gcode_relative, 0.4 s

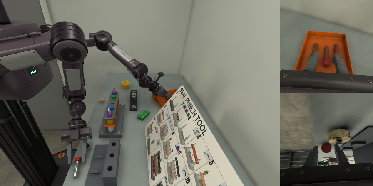R 329 -244 870, 13 -76 -64, 99 17 -1, 42. L 781 201 903, 77 27 -57, 33 -94 0, 40. Base. Camera 551 -583 1401, 4 85 -53, 100 -3 3

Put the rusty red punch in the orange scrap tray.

T1 G91 G1 X0.3 Y-0.2 Z-0.4 A0.0 B0.0 C0.0 S0.0
